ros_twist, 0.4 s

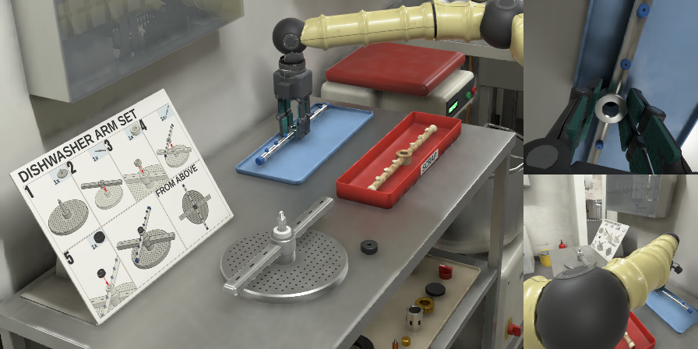R 911 -304 35, 0 0 -100, -100 -3 0, 32. Camera -93 1357 906, 49 -74 -46, -85 -53 -6

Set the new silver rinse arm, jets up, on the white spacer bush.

twist: {linear: {x: -0.024, y: 0.015, z: 0.202}, angular: {x: -0.01, y: -0.01, z: 0.13}}
gripper: {position: 0.000}
